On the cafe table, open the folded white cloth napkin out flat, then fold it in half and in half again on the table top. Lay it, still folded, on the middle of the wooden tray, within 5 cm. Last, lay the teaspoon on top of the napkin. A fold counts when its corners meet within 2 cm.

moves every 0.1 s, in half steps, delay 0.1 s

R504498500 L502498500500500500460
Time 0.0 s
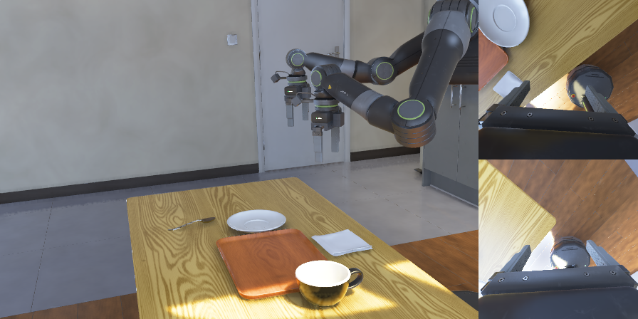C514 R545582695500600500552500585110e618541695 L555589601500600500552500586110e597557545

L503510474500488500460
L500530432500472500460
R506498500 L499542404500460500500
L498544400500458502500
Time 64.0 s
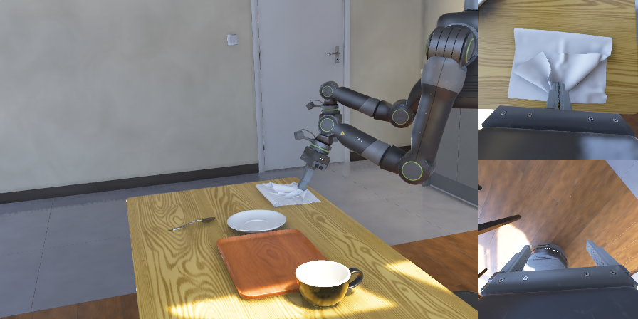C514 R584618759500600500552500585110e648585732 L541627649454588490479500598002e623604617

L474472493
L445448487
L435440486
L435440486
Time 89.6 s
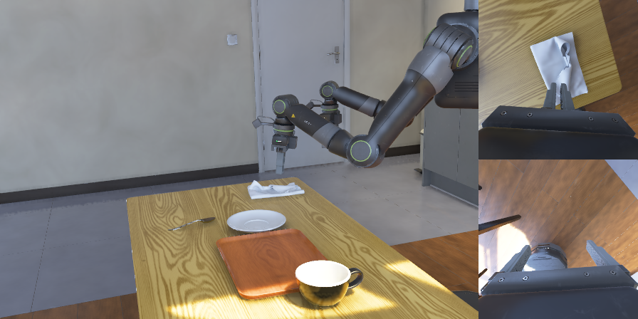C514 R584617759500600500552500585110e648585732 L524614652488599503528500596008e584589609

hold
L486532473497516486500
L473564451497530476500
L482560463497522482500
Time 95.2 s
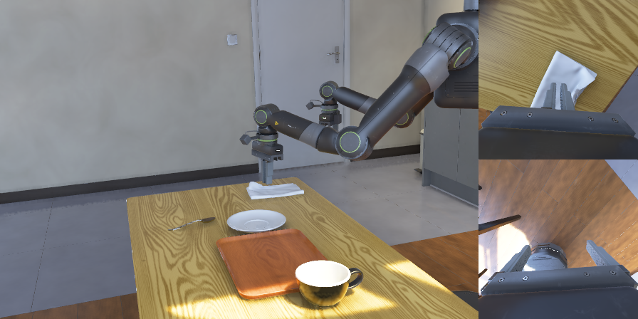C514 R584617759500600500552500585110e648585732 L514622648497600501437498578008e576582609

L500528496
L504530500
L504528500500500500525
L502516500
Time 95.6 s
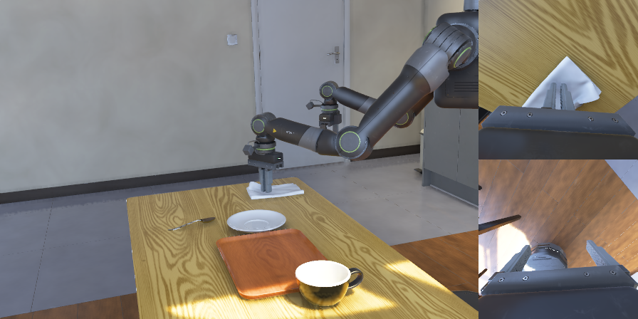C514 R584617759500600500552500585110e648585732 L513628647499600501428499569008e577583609

hold
hold
hold
hold
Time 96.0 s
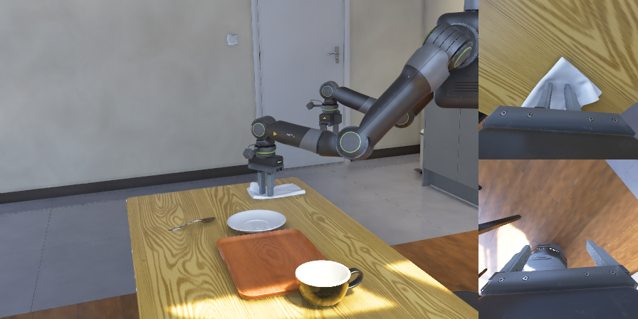C514 R584617759500600500552500585110e648585732 L513630647499600501428499569033e577583609

L502502500500502500526
L496502504
L493500510500500500538
L489500515
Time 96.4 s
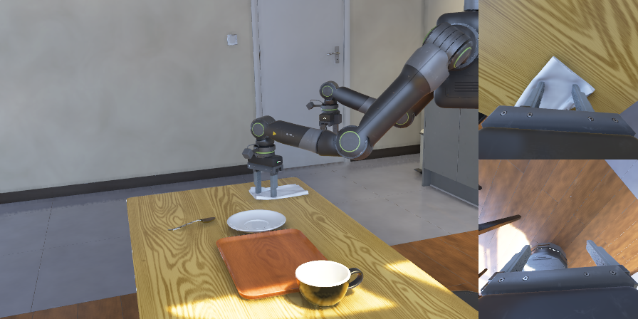C514 R584617759500600500552500585110e648585732 L512630648499600501428499570059e576582610

L489500515502500500537
L489500513
L489500513
L487500515500500502500
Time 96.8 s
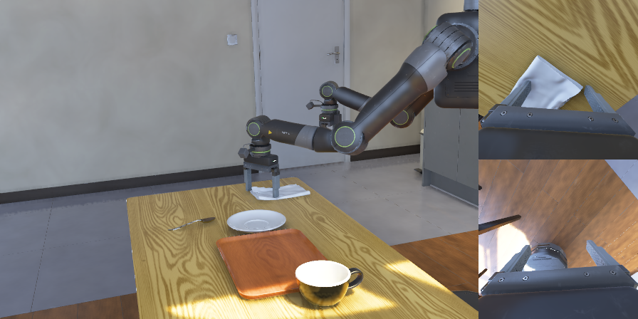C514 R584617759500600500552500585110e648585732 L509630651499600501428499570110e573578614

L487500517
L487500517
L489500515
L492500508
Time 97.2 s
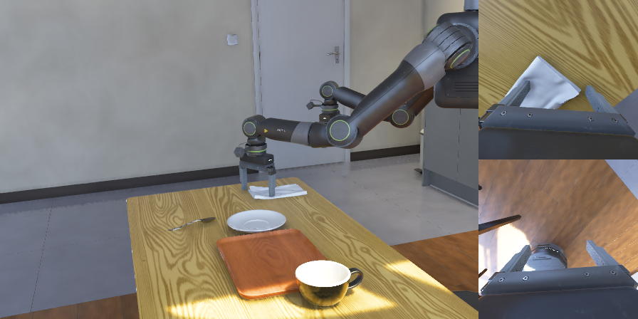C514 R584617759500600500552500585110e648585732 L506630654499600501428499569110e570574619

L500494502502496502500
L506462500504474502500
L516432501508450504460
L544436506510438503460
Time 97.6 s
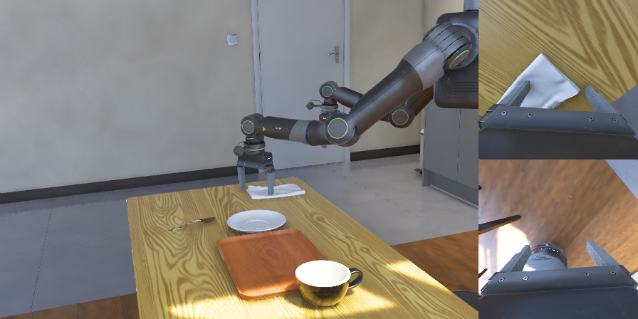C514 R584618759500600500552500585110e648585732 L505624655498600502419497559110e571575616

L575464510510436499460
L587484515510438497500
L591496515508438498460
L591502515510436495460
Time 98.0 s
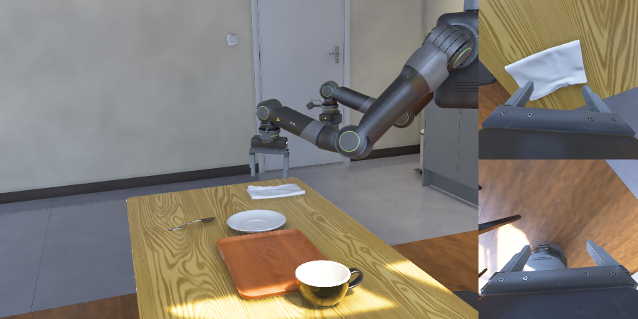C514 R584617759500600500552500585110e648585732 L519617657495600508402494520089e579584612

L585504513510440495462
L552502507506464496500
L520500503
hold
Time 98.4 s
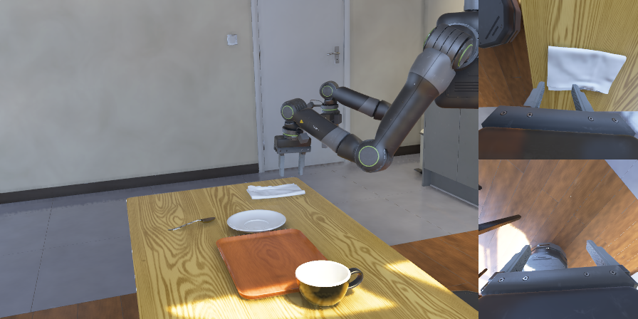C514 R584617759500600500552500585110e648585732 L535618660494599512402496479039e591593612

hold
hold
hold
L514524491486502497500
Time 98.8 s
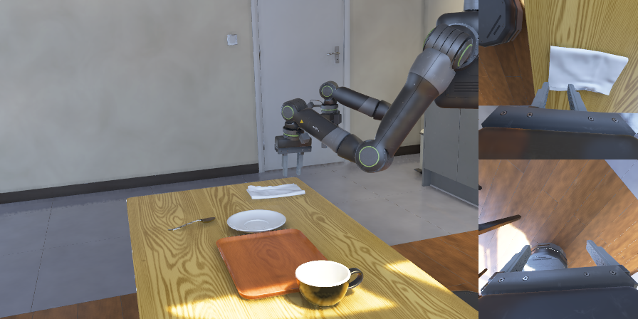C514 R584617759500600500552500585110e648585732 L535618660494599512402497479036e591593612

L523548485474502493500
L520544491480500495500
L508530496
L502524498
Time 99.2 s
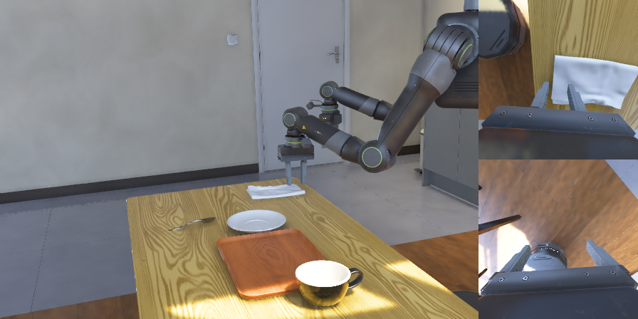C514 R584618759500600500552500585110e648585732 L538627658498600499402498480036e595595616

L502520498
L502512500
hold
hold
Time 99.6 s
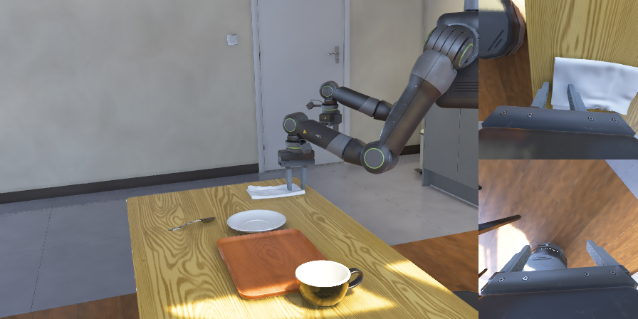C514 R584617759500600500552500585110e648585732 L538630658497600499402497480036e596595616

L502500498500500500464
hold
hold
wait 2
L502502500
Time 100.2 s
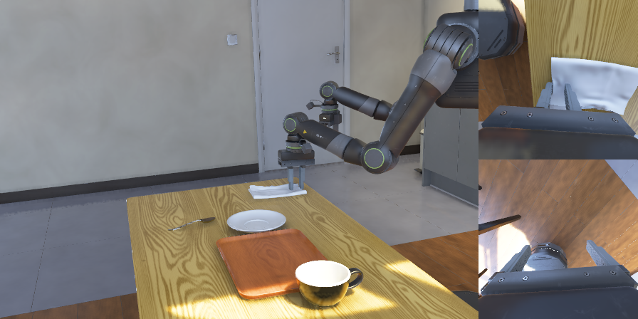C514 R584617759500600500552500585110e648585732 L538630658497600499402497480010e596595616

hold
hold
L500498498
L492482496500500504500
L482464495501500510500
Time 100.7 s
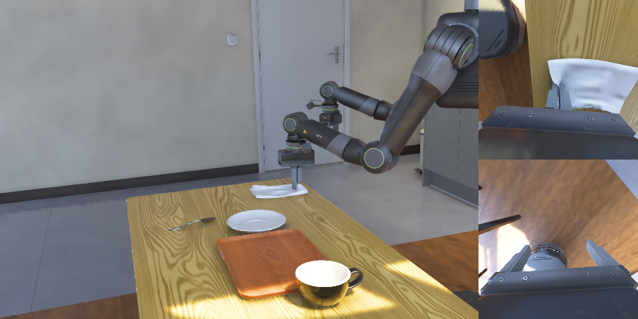C514 R584618759500600500552500585110e648585732 L538629658497600499402497480002e596595616

L480454495501500514500
L482456497501500512500
L490472499498500508500
L498490498
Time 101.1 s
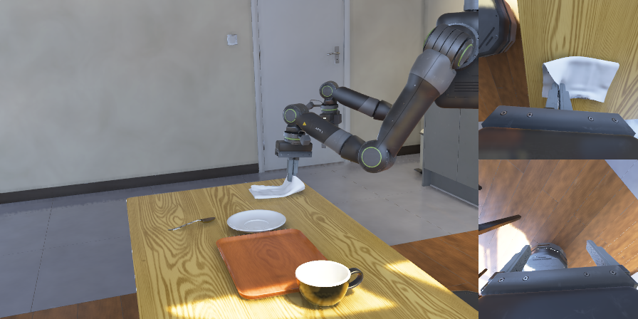C514 R584617759500600500552500585110e648585732 L533621657488599499403488480002e594594616

hold
hold
L510514501500500504500
L520530503498500508500
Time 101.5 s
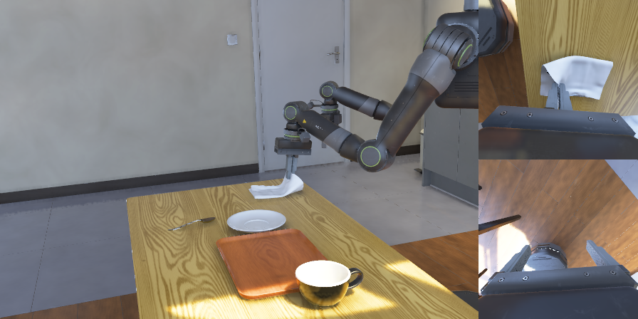C514 R584617759500600500552500585110e648585732 L534622657487599499403487480002e595595616

L524536503497502510500
L522534503497502510528
L512520501
hold
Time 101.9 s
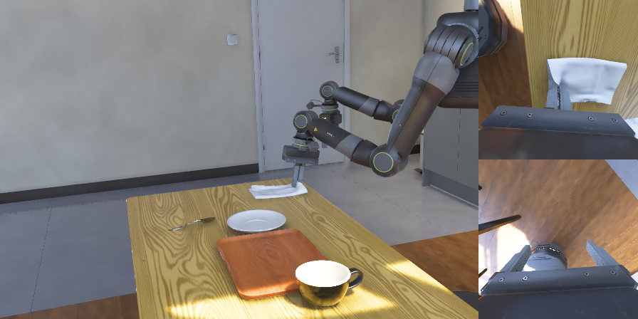C514 R584617759500600500552500585110e648585732 L538628658481598497404480481002e603598618

L502500500
hold
hold
L504494500
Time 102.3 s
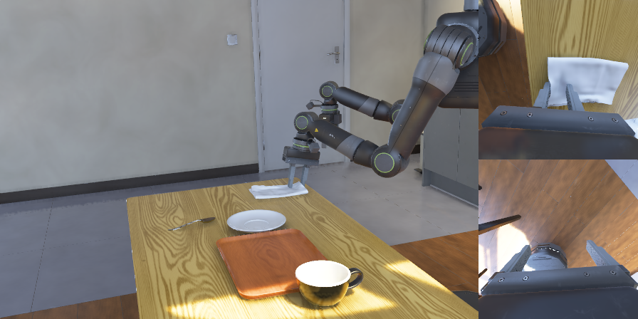C514 R584617759500600500552500585110e648585732 L538629658480598497404480481030e604598618

L508470500
L506448500500500500504
L474456495502500494500
L439472485505500488500
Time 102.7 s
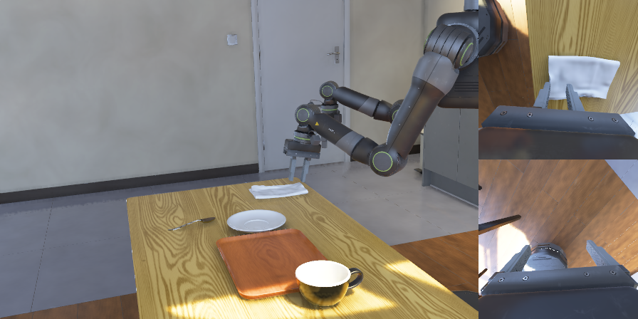C514 R584617759500600500552500585110e648585732 L536621658482598497403482481031e599596618

L421480480507500486500
L419482481509500485500
L421480480509500485500
L429480482507500486500
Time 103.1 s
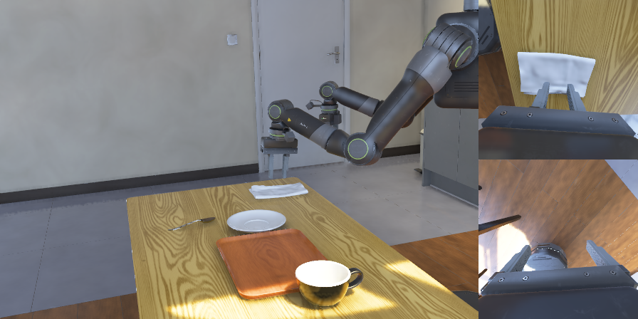C514 R584617759500600500552500585110e648585732 L520618654492600502402493481034e584588613

L457486488504500492500
hold
hold
hold
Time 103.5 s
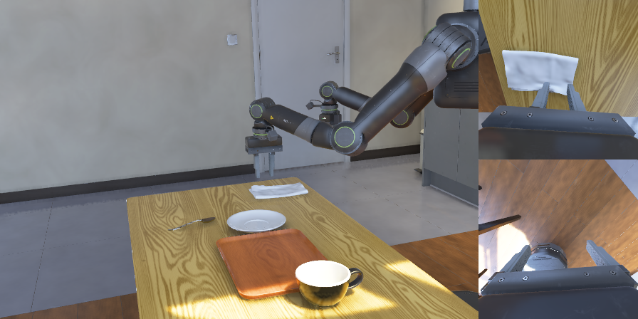C514 R584617759500600500552500585110e648585732 L512616652498600505402499481034e573579611

L488514499498500498500
L474532495496500494500
L469538492496500492500
L471536492496500494500
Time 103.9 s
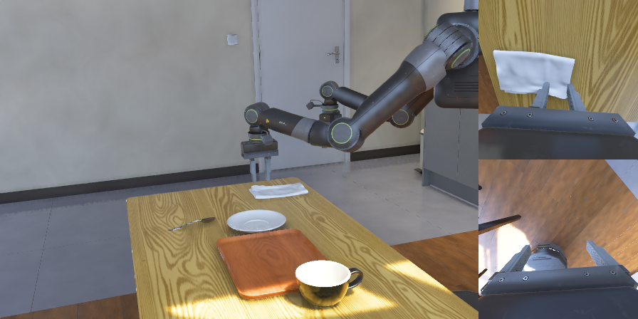C514 R584618759500600500552500585110e648585732 L507622651502600502402502481034e570575614

L486528495
L500524498
L504524500
L504522500500500500500
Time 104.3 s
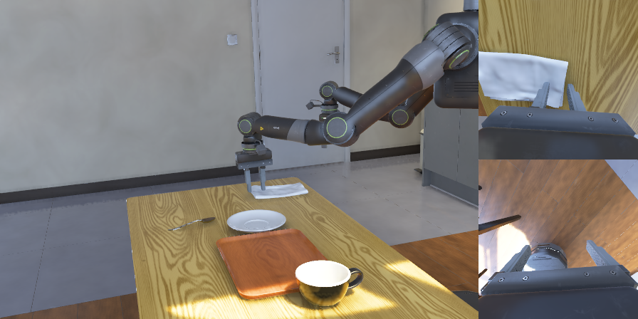C514 R584617759500600500552500585110e648585732 L505628651503600501402503481034e569573615

L502512500
hold
hold
L502500498500500500466
hold
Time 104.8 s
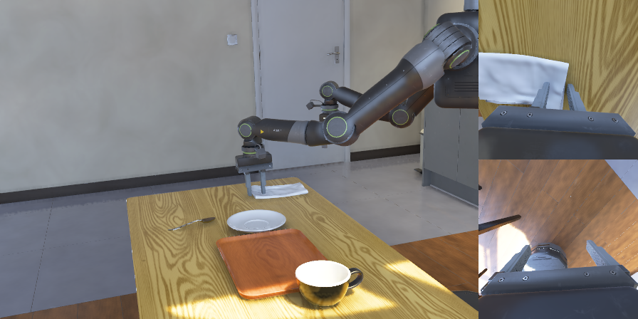C514 R584617759500600500552500585110e648585732 L505630651504600501402504481035e569573616

hold
hold
hold
hold
